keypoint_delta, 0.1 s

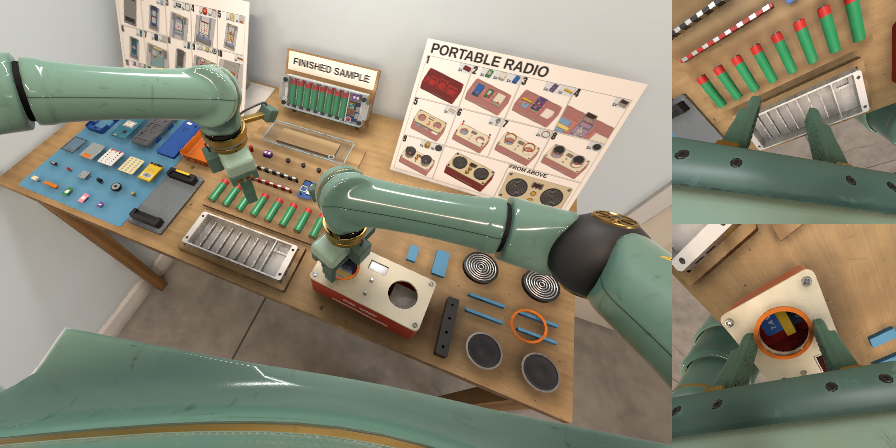R 14 559 258, 0 100 0, 68 0 74, 63. L -178 499 396, 0 100 1, 47 1 -88, 50. Base. Camera 638, 0 85 53, 100 0 0

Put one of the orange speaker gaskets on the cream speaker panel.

R500500500490501491510500510 L500500500
